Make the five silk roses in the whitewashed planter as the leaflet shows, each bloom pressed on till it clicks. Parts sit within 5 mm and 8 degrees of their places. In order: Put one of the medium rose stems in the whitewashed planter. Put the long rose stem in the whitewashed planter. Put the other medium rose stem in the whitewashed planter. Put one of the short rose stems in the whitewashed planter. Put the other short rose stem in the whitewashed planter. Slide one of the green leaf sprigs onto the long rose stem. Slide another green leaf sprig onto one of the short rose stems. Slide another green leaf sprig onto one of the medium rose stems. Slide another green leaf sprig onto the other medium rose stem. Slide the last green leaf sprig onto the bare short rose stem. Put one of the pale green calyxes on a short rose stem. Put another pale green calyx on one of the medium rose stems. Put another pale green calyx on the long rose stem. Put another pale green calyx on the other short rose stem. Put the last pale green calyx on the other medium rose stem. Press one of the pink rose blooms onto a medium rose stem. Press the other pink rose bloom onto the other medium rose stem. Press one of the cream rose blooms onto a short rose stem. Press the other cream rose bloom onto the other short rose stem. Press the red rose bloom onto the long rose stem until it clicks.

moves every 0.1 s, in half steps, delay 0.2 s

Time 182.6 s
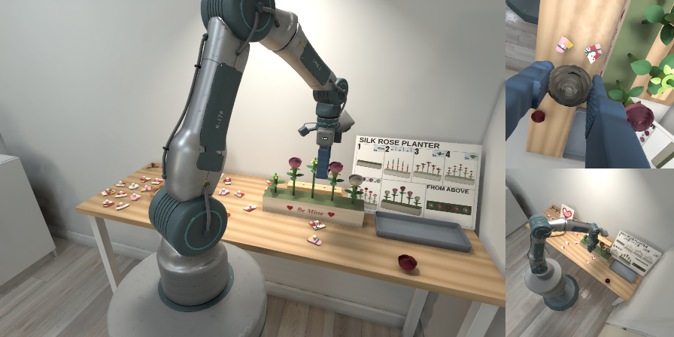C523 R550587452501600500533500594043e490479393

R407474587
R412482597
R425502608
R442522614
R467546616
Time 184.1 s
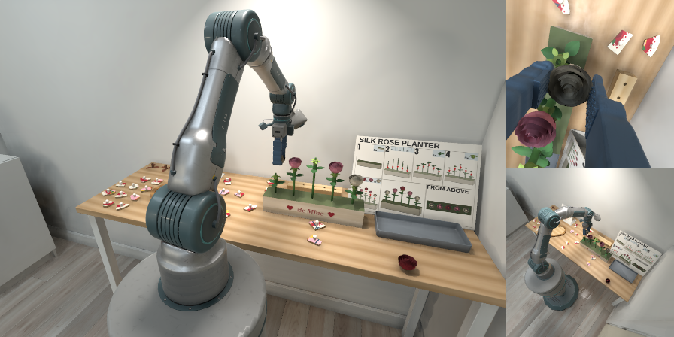C523 R527600491500600501533499594043e489489417

hold
hold
hold
hold
R483502501
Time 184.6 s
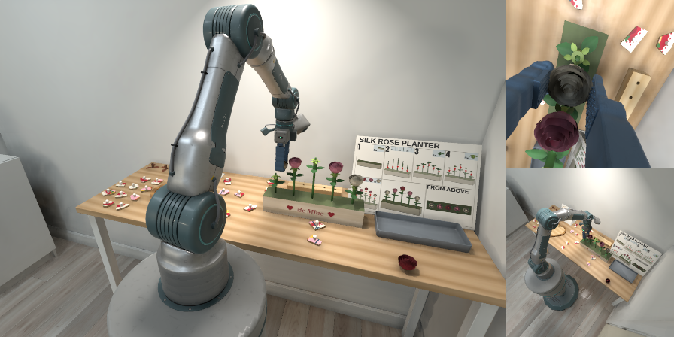C523 R528601488500600500533500594043e489488415

R469506504
R469508504
R480506504
R492514499
R496518499
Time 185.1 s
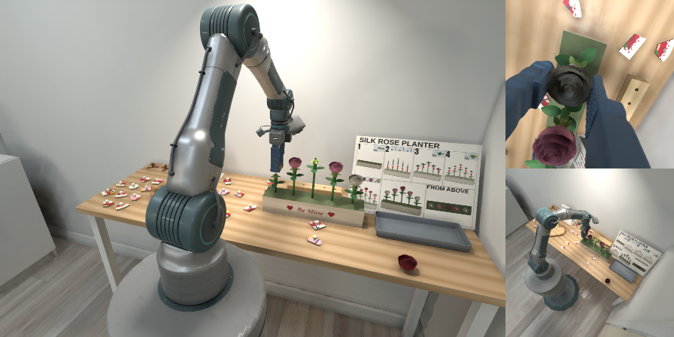C523 R523603489500600500533500594043e488488416

R499514497
hold
hold
hold
hold
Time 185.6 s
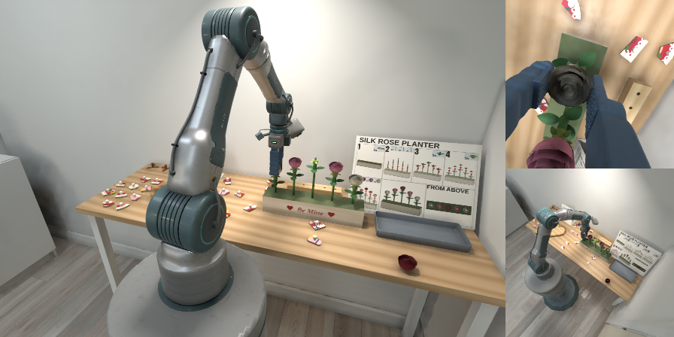C523 R523606489500600500533500594043e488488417

R498502499
R498506499
R498506499
R498504499
hold
R499502497
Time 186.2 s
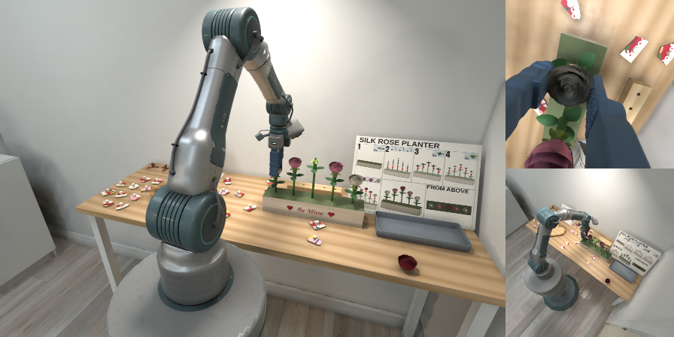C523 R523607489500600500533500594043e488489418

R499494497
R499486497
R499480497
R498478499
hold
hold
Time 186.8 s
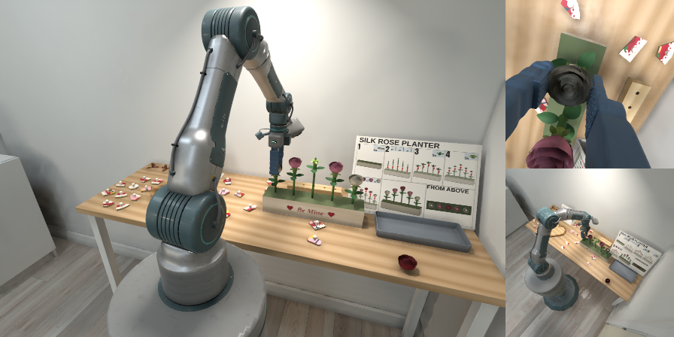C523 R523604489500600501533500594043e488488416

R499498497
hold
hold
R498508499496500501509
R498516499493500502515
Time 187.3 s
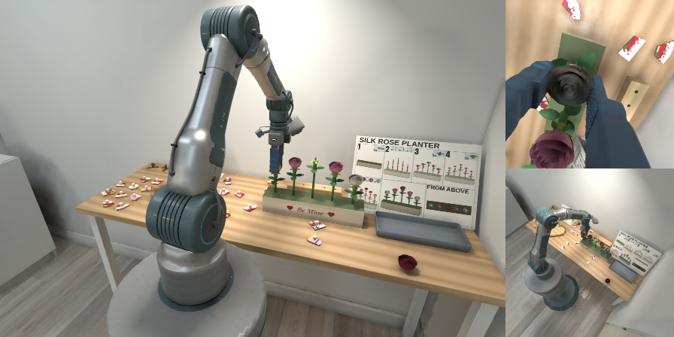C523 R523603489500600500533500594043e488488416

R500518500493500502503
R500510500497500501509
hold
hold
hold
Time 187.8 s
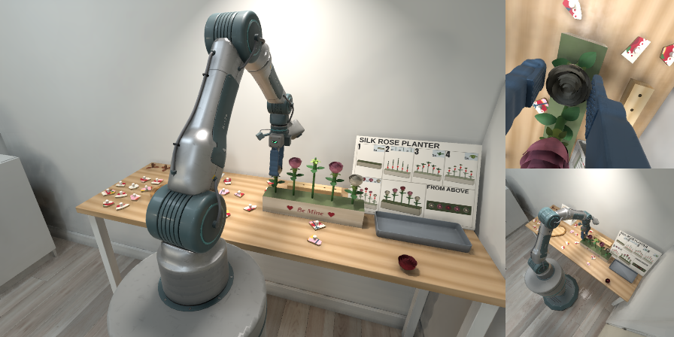C523 R523607490499600497533504594057e489490419

hold
hold
hold
R501476503
R503452505
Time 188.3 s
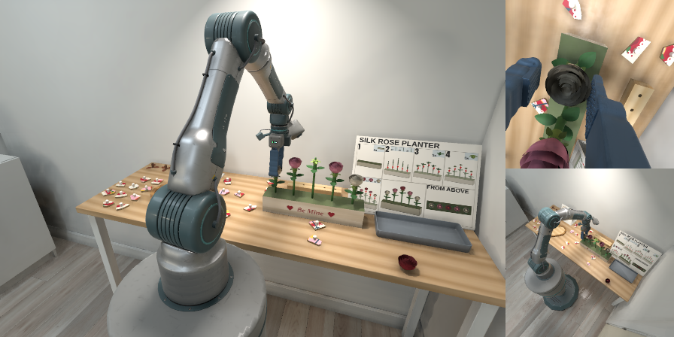C523 R523607490499600497533504594057e489490419

R501424503
R500414494
R504414457
R514428420
R539454393
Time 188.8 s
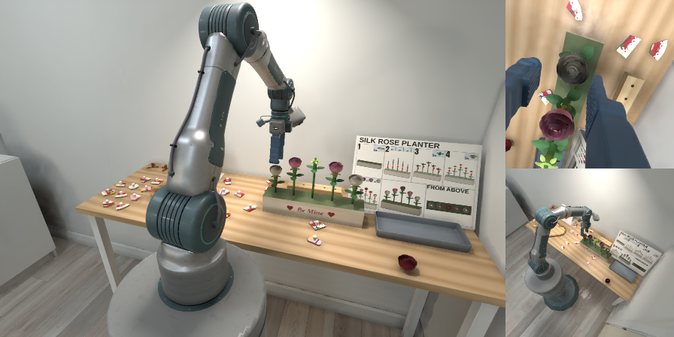C523 R524588486499600497533503594057e486485412

R563480390501500498500
R583504399
R593516407500500500500
R598526411
R600530409
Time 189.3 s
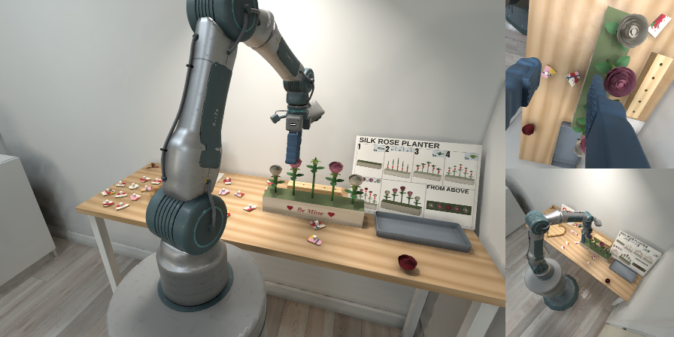C523 R540585463499600498533502594057e487479397

R602534412499500497500
R603534415
R602536418
R604536419501500498500
R605538422
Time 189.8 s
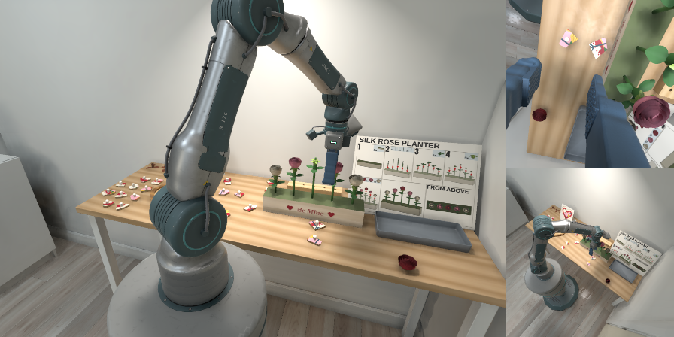C523 R566594441499600499533502594057e500482393

R602540423
R600544422
R597552421
R594564422501500496500
R588574427
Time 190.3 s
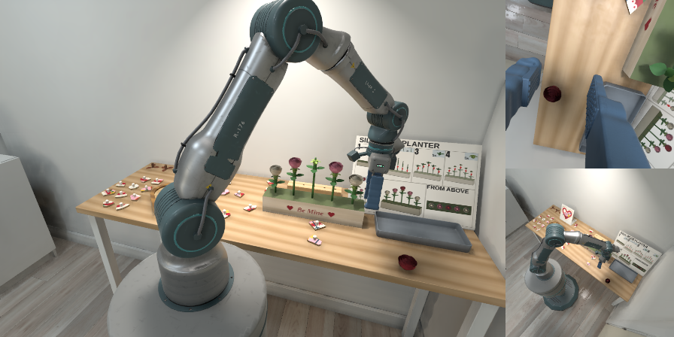C523 R591605422498600499533501594057e518491390

R577588435
R563596445
R543588462
R524566474
R510538489
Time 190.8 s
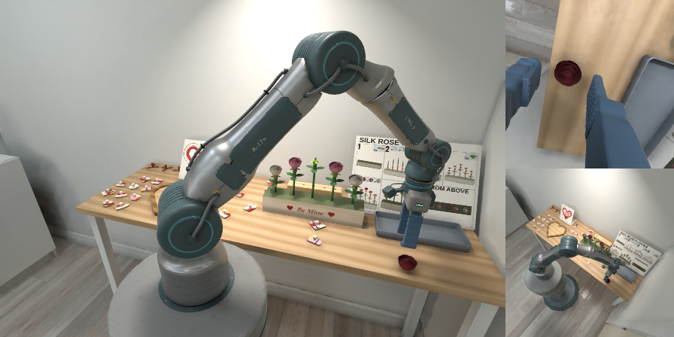C523 R610626407499600500533500594057e536505387

R504518495
R501506498
hold
hold
hold
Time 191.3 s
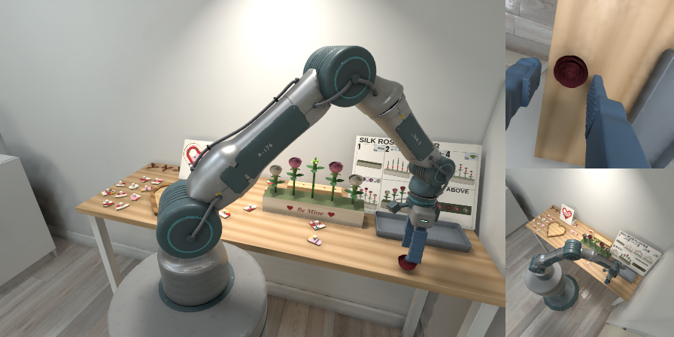C523 R611632406500600500533500594057e539508387

R499520497
R499544497
R499556497
R498544499501500498491
R495524496
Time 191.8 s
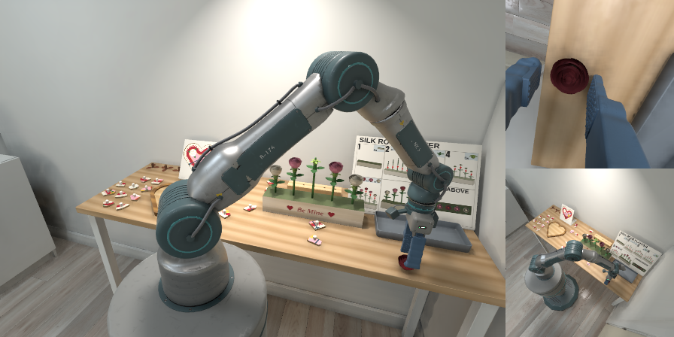C523 R612641406500600500533500594057e542512388

R496506494
hold
hold
R498498499500500500460
R496498499500500500460
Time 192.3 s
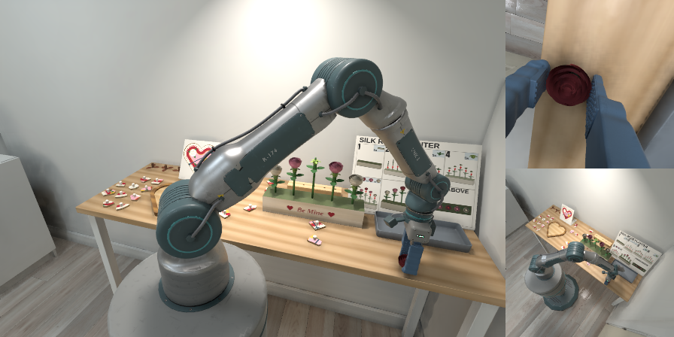C523 R611643405500600500533500594048e543513388

R496498499500500500490
R498498499500500500490
R498498499500500500490
hold
hold
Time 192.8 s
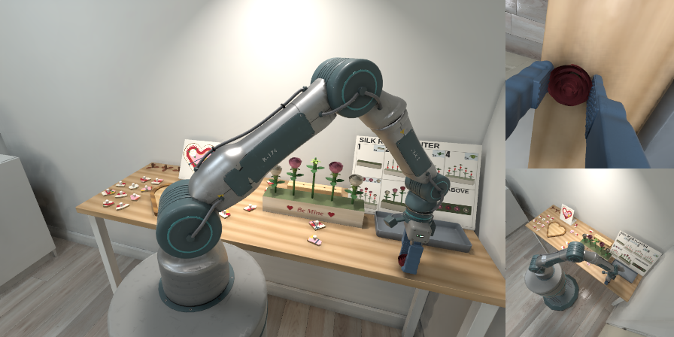C523 R611643405500600500533500594043e543513388

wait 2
R489462509
R476428521
R458402543
R440406558
R431408572
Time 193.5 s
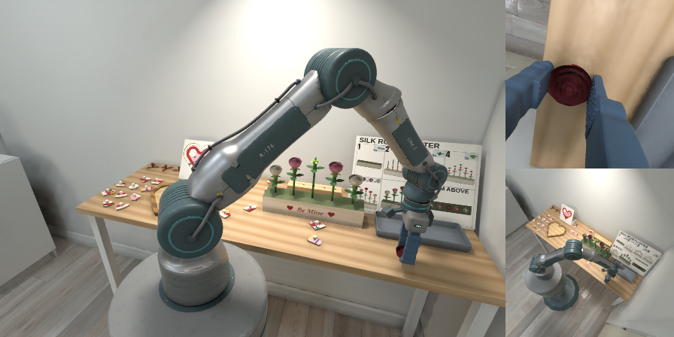C523 R607632409501600500533500594043e536505389

R428410575
R427412577
R425414578
R426416581
R426418582
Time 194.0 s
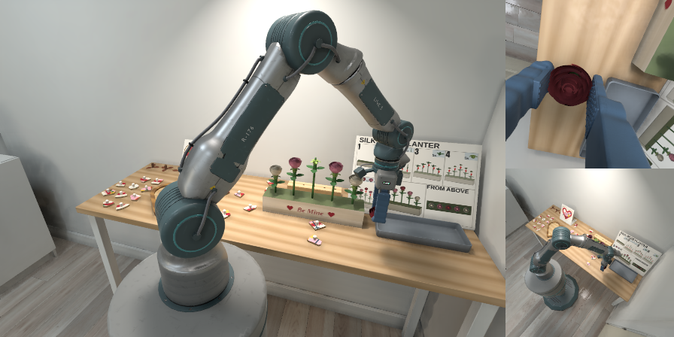C523 R588607430501600500533500594043e518492394

R425420584
R425424584
R426426587
R431430591
R441438600
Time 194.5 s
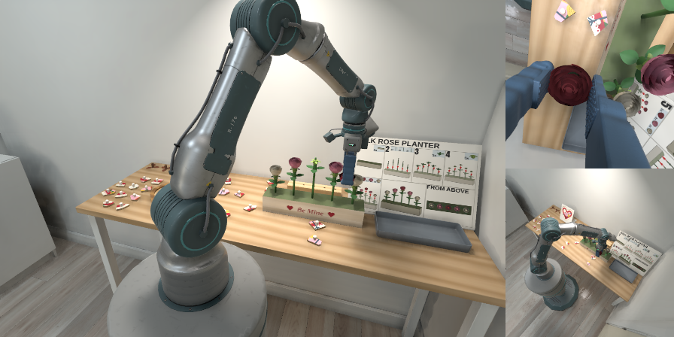C523 R571590450501600500533500594043e503485397

R451452606
R473476592
R491496571
R501504540
R500500519
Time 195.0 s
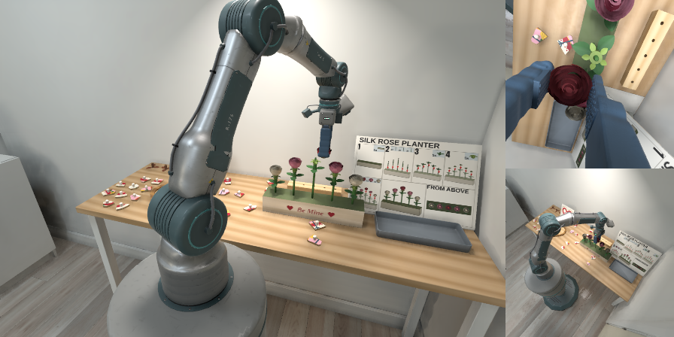C523 R562581474500600499533501594043e500487406

R499498504
hold
hold
R482500504
R469502511
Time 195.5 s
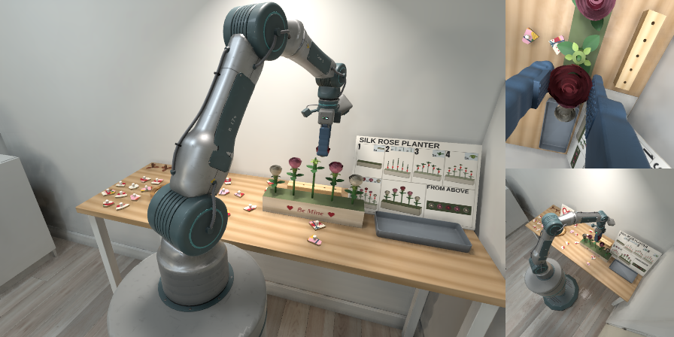C523 R562582475500600500533500594043e501488408

R467502510
R479504506
R491512501
R496518499
R496512499
